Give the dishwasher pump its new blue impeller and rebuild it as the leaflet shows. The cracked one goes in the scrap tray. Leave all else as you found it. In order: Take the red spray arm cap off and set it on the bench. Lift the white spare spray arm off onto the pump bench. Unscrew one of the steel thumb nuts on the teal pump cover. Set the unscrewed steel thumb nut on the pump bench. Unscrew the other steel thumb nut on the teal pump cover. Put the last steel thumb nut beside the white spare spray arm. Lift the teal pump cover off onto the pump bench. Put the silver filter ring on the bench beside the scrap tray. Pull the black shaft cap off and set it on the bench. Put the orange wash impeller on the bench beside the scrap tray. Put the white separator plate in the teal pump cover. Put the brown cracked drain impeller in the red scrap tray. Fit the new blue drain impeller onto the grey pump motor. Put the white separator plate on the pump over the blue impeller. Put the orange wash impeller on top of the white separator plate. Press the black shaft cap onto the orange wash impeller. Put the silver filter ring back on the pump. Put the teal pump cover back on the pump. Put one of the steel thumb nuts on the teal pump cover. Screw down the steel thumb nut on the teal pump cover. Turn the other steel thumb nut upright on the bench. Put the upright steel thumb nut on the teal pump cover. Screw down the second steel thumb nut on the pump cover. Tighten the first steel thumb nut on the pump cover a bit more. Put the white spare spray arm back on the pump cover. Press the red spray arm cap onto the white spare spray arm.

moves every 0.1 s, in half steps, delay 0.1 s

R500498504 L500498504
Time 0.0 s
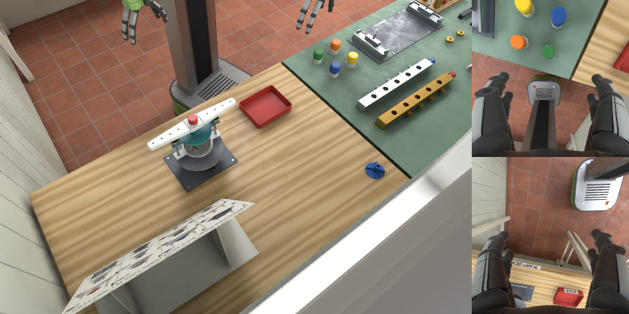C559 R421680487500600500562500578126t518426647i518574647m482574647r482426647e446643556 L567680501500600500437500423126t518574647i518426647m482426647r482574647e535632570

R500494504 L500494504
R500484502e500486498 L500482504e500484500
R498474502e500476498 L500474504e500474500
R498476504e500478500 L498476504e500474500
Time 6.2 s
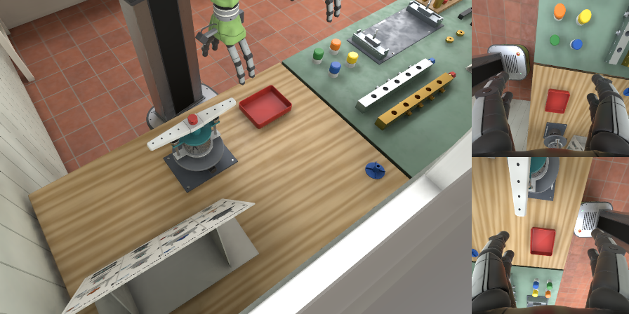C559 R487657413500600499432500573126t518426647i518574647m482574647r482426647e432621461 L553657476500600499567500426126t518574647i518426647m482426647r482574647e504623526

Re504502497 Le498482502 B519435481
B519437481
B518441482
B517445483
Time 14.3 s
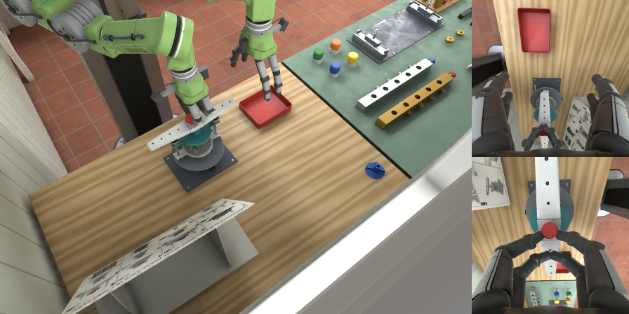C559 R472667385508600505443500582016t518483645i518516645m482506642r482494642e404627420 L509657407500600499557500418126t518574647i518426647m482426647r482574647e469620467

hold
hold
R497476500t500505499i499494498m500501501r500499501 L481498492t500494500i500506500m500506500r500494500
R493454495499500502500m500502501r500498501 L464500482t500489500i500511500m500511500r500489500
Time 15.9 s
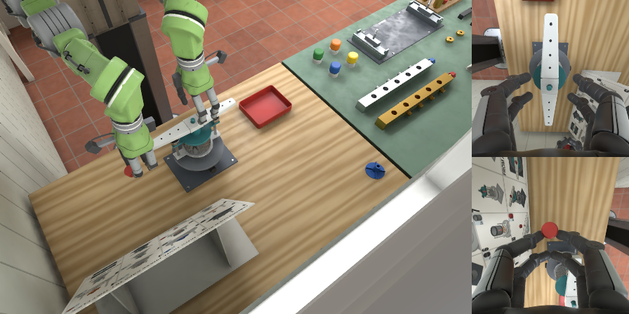C559 R440672343490599493442500582017t518484646i518516646m482507643r482493643e397623406 L470663384500600500557500418061t518540647i518463647m482463647r482537647e456622456

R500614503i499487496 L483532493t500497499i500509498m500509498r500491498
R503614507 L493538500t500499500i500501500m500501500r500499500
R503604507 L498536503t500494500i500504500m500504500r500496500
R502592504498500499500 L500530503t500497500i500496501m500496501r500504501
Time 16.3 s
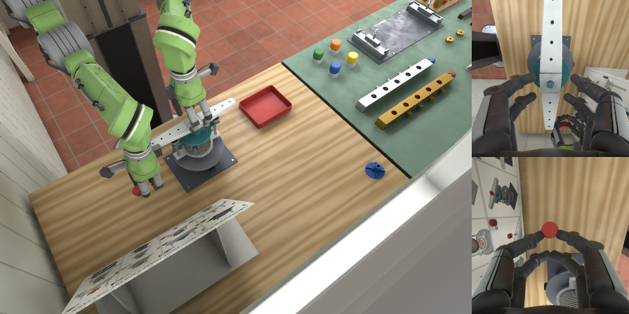C559 R440695343489599493442499582016t518484646i518516647m482506643r482494643e396634407 L468671383500600500557500418054t518538646i518467646m482467646r482533646e455627456

R500578503 L500518503
R499570504
R501566506i499487495
R501564506i499487495
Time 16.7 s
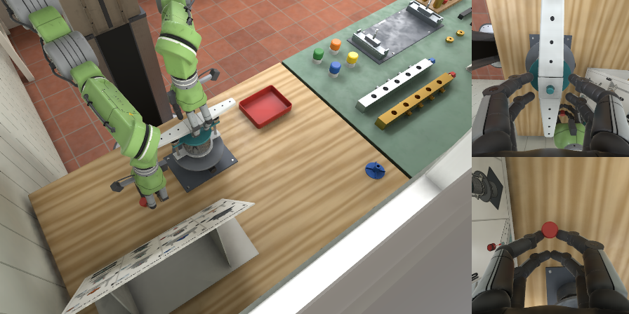C559 R440711343489599493442499582016t518484646i518516646m482506643r482494643e397640406 L468673382500600499557500418055t518536646i518465647m482465647r482535647e455629456

R502560504i499487495
R500550503i499487495
R500528503i499487495
Ri499487495
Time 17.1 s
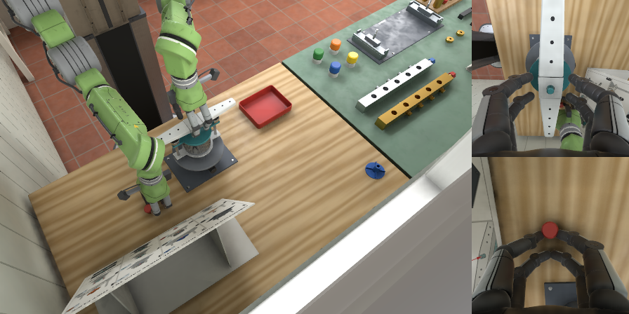C559 R440721343490599493442500582015t518485646i518515646m482506643r482494643e397642405 L468673383500600499557500418055t518536646i518465647m482465647r482535647e455629456

Rt501507497i499490496m500497499r500502499
Rt501508497i498489496m500496499r500504499
Ri498489496
Ri498488496
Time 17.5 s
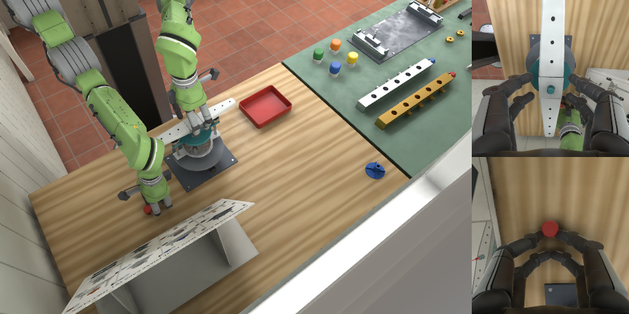C559 R440721343490599493442500582014t519485646i518515646m482506643r482494643e397642405 L468673383500600499557500418055t518536646i518465647m482465647r482535647e455629456

Ri499488495m500495498 L500500503
Ri499488495
Ri499488495 L500500503
Ri499488496
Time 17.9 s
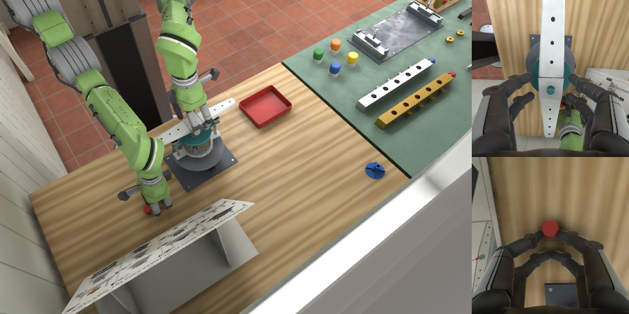C559 R440721343490599493442500582014t519485646i518515646m482506643r482494643e397642405 L468673383500600499557500418055t518536646i518465647m482465647r482535647e455629456

Ri499488496
hold
R499504504t500504499i499494498m500498499r500502499 L500500500t500495500i500506500m500506500r500494500
Rt500499500i500500499m500499500r500501500 Lt500489500i500511500m500511500r500489500
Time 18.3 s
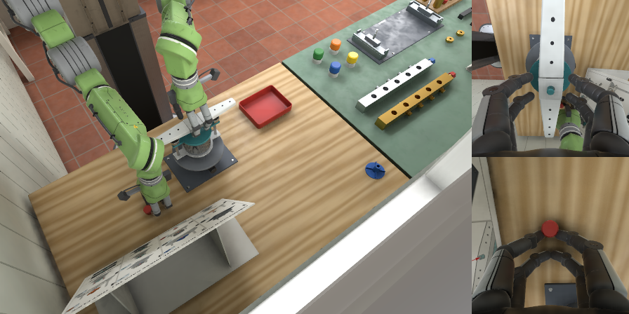C559 R440721343490599493442500582014t519485646i518515646m482506643r482494643e397642405 L468673383500600499557500418055t518536646i518465647m482465647r482535647e455629456

Ri500501500m500501500r500499500 L499500502501500498500t500488500i500512500m500512500r500488500
Rt500499500i500501500m500502501r500498501 L499500502i500508500m500508500r500492500
Rt500498500i500502500m500503501r500497501 Lt500496499i500508498m500508498r500492498
R499502504t500497500i500503500m500504501r500496501 Lt500489496i500518494m500518494r500483494
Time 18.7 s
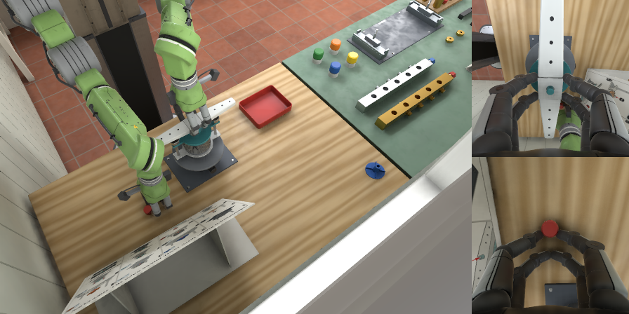C559 R440721343490599493442501582019t519482646i518517646m482507643r482493643e397642405 L468674383500600500557500418037t518526647i518473647m482474647r482526647e455629456

R499500504t500491500i500509500m500516503r500483503 L500488503t500483493i500527489m500527489r500474489
R498498503t500491500i500509500m500523503r500476503 L500464503r500474490
R498482503m500526503r500474503 L500446503
R497460505i500504500m500522502r500478502 L500440503r500475491
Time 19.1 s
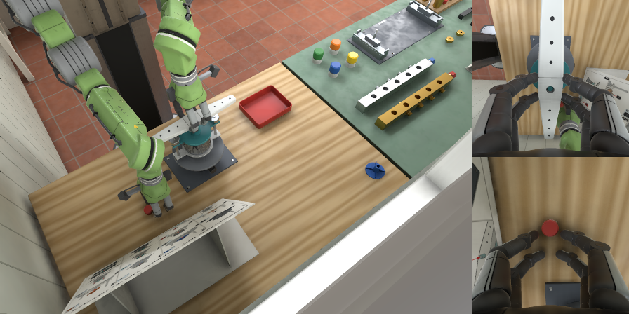C559 R440720343490599493442500582036t519473646i518526646m482526645r482474645e397642406 L468668383500600500557500418034t518525646i518475646m482475646r482525646e455626455

R501432506500512500500m500507501r500493501 L517448507
R504414508498532499500m500497501r500503501 L544460511
R509410511498556499500t499500500m500493500r500507500 L573476514e530466499
R512416518498578499500m500494500r500506500e513466492 L596490516e540472499
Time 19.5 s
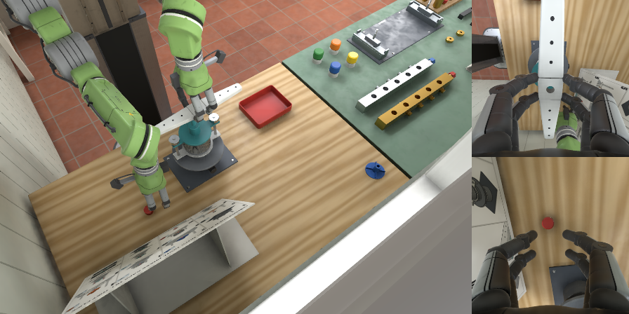C559 R441704344490599494461502592039t519472646i518527646m482531647r482469647e396639407 L477659384500600500557500418034t518525646i518475646m482475646r482525646e458618455

R513426519500592497500 L607498519
R511438520500596497500 L608500517
R509446519500596497500 L608500517
R508448520500598497500 L607498519
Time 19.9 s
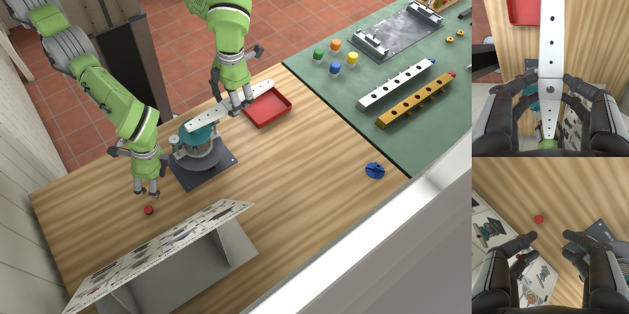C559 R443692347490599498519503598039t518472646i518527646m482528646r482472646e397635407 L497659387500600500557500418034t518525646i518475646m482475646r482525646e465616455

R509450521500598497500 L606500520
R508450523500598497500 L604504519
R508452523500598497500 L590526514
R510456524500598497500 L568558511
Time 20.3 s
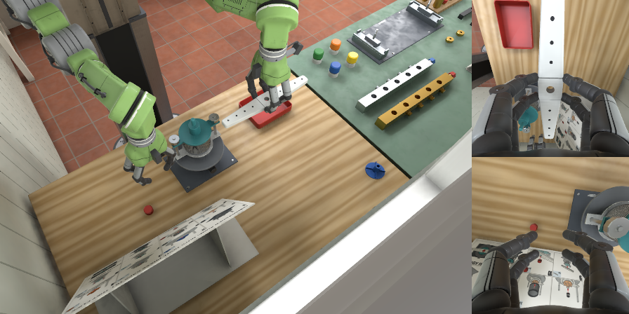C559 R445680352494600503584503554039t518472646i518527646m482528646r482472646e398634407 L521662391499600500557501418034t518525646i518475646m482475646r482525646e479614453

R512464525500596497500e500484507 L541588507
R514468529498596499500e498478513 L519600504
R513474534498596499500e499482516 L503606502
R515480538497596500500e499492519 L500608503e499534502
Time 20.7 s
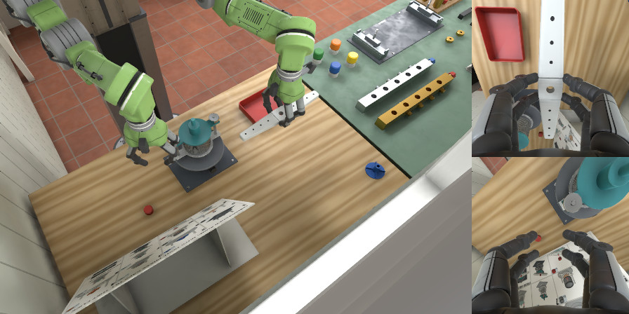C559 R448674358499600504599502487039t518472646i518527646m482528646r482472646e397631410 L528682392499600501557501418034t518525646i518475646m482475646r482525646e482624453

R517488541497596500500e501496520 L500602503
R521492544497596500500 L502592501
R521500544499594502500e503504519 L502582501
R522500542498590503500 L500570500
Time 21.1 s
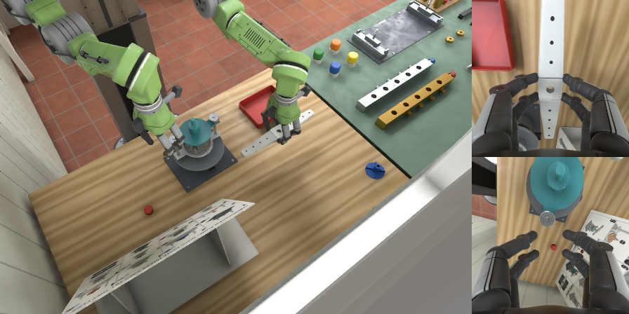C559 R451672366500600502573501432039t518472646i518527646m482528646r482472646e397632414 L529700392500600501557501418034t518525646i518475646m482475646r482525646e483628452

R520510538497576500500 L497564500
R514526529497556500500e504518508 L496562502e505528493
R505536518500534500500 L494558501
R500540510500514500500 L496552499
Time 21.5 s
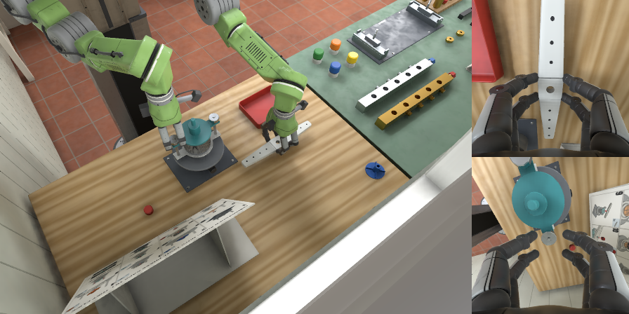C559 R455677373499600500530501405039t518472646i518527646m482528646r482472646e397635418 L529716392500600500557500418034t518525646i518475646m482475646r482525646e484634451

R498530503 L497536500
R497514500 L496516502
hold
hold
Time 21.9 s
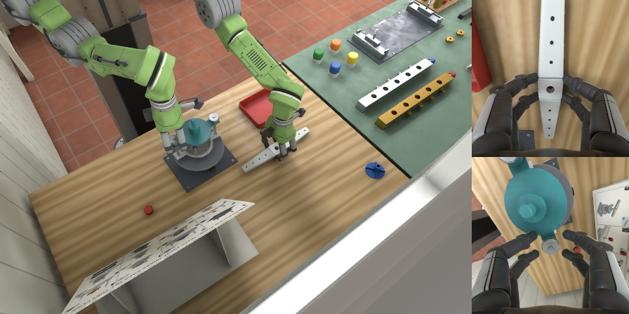C559 R455681373500600500529501404039t518472646i518527646m482528646r482472646e397638419 L529721392500600500557500418034t518525646i518475646m482475646r482525646e485634450

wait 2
R499500502
hold
L497496500
hold
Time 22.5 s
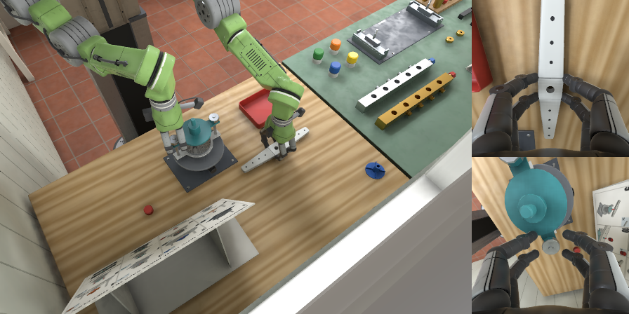C559 R455681373500600500529500404039t518472646i518527646m482528646r482472646e397638419 L529721392500600500557500418034t518525646i518475646m482475646r482525646e484634450

hold
Rt501500501
Rt501502500i500498500m500498500r500502500 Lt500488497i500519494m500519494r500481494
R497498500t500504500i500496500m500496500r500505500 L498500503t500496499i500507498m500507498r500493498
R498498499500496500500t500505500i500496500m500496500 Lt500501500i500499500m500499500r500501500
Rt500505500i500496500m500496500r500504500 Lt500501500r500501500
R497498500500494500500t500504500i500496500m500496500r500504500 L496496502t500501500i500498500m500498500r500501500
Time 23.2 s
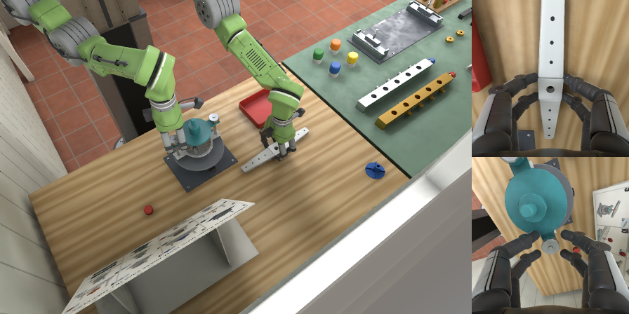C559 R456681373500600501531501405030t519478646i518523646m482524646r482477646e397638419 L529721392500600500557500418038t518527646i518473646m482473646r482527646e484634450

Rt500505500i500496500m500496500r500504500 L496494502t500502500i500498500m500498500r500502500
R496500502498494499500t500504500i500496500m500496500r500504500 L498488503t500506500i500494500m500494500r500506500
R499500502498492499500t500504500i500496500m500496500r500504500e501508498 L499468502t500508500i500492500m500492500r500508500
R499498502500482500500t500504500i500496500m500496500r500504500e505506496 L498450503
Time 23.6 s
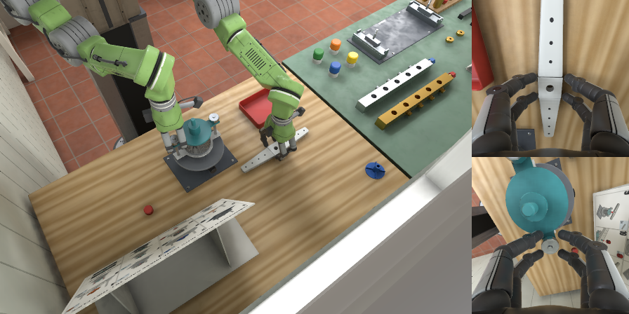C559 R455681373500600500535500406020t519483646i518519646m482519646r482481646e397638419 L529718392500600500557499418048t518532646i518468646m482468646r482532646e484634451

R499498502500444500500t500504500i500496500m500496500r500504500 L498432503e495488507
R497498500500404500500t500504500i500496500m500496500r500504500 L498420503
R497500500500384500500t500504500i500496500m500496500r500504500 L496412502
R497498500500378500500t500504500i500496500m500496500r500504500 L496408502
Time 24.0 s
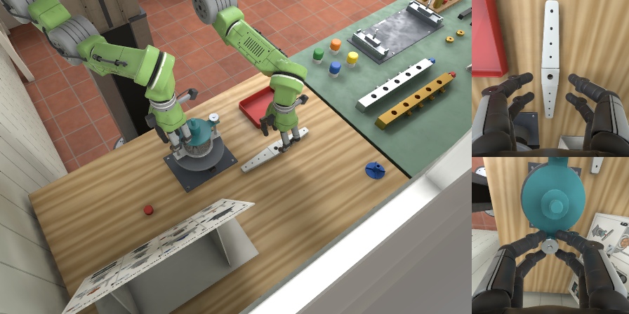C559 R456681373500600500582500442010t519488646i518514646m482514646r482486646e396636419 L529702392501600499557499418055t518536646i518464646m482464646r482535646e482632453

R497498500500380500500t500499500i500496500m500496500r500504500 L493412507
R499498502500380500500i500496500m500496500r500505500 L490416515
R499498502500380500500i500496500m500496500r500505500e499474502 L474432533
R499498502500378500500i500496500m500496500r500502500 L458452553
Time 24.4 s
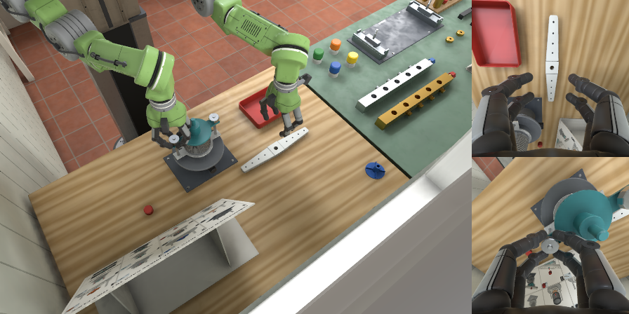C559 R456681372500600500596500527008t519487646i518511647m482510646r482489647e396632419 L526685395501600499557499418055t518536646i518464646m482464646r482535646e479628457

R496498502500378500500t500503499i500496498m500497499r500504498 L449476567
R496500502500378500500t500508497i500488495m500491496r500511495 L446490570
R497498500500380500500t500513495i500482491m500484492r500518491 L448498564502502504500
R497498500500380500500t500512495i500481491m500483491r500519491 L455500554
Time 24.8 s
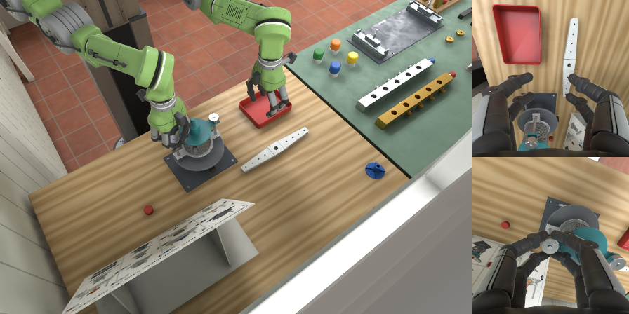C559 R456681372499600500540500592000t519492645i518507645m482506645r482493646e395628420 L516682409501600498557498418055t518536646i518464646m482464646r482535646e470633469

R497498500500378500500t499510496r500518491 L465502544503500502500
R497498500500380500500m500484492r500518491 L474502533
R499496502500380500500e500492500 L483500520
R500496500500380497500t499508496i500483491r500517491
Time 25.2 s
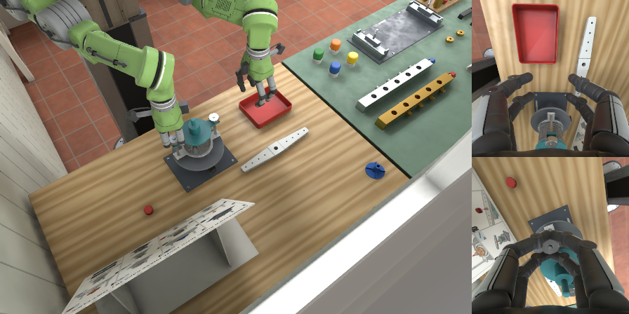C559 R456681373499600500455500589000t519495644i518506645m482504644r482494645e395625420 L510682416500600499557500418055t518536646i518464646m482464646r482535646e465634476

R500496500501378498500e501498498 L499500502
R499496502500378500500r500517491
R499496502498378499500e501502498 Le502498497
R499496502498378499500
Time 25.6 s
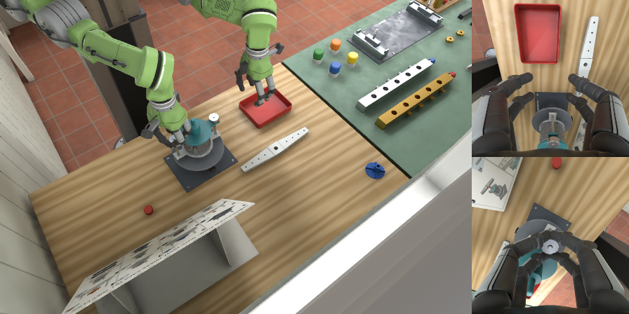C559 R456681373500600500402500521000t519495644i518506645m482504644r482495645e395625420 L510682416499600500557500418055t518536646i518464646m482464646r482535646e465634475

R499496502500378500500
R499496502500380500500
R499496502501380498500
R499496502501386498500
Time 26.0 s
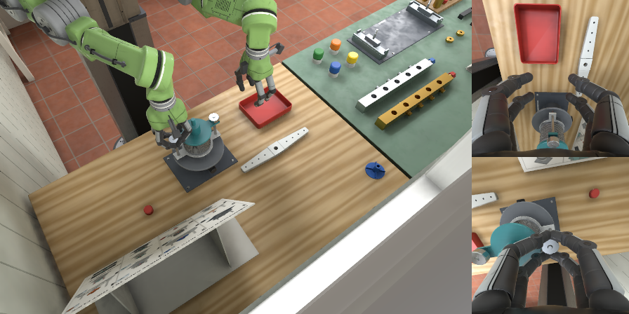C559 R456681373500600500422500437000t519495644i518506645m482504644r482495645e394622420 L510682416499600500557500418055t518536646i518464646m482464646r482535646e465634475

R500496503500428500500
hold
R500496503500496500500
hold
